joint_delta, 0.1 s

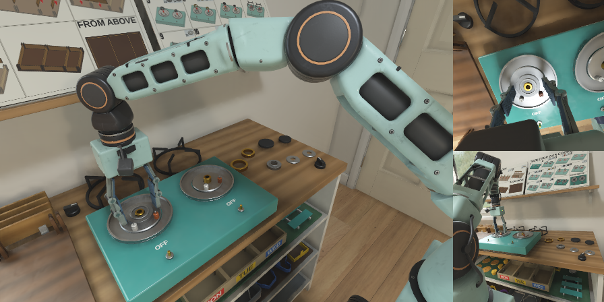R joints -15 49 30 64 -23 73 43, 568 313 870, 0 0 -100, 0 -100 0, 70. Torso joints 231. Base. Camera 101 426 1291, 66 -53 -53, -64 -77 -2

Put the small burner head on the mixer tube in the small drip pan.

R519472504508511518483500 B500500500
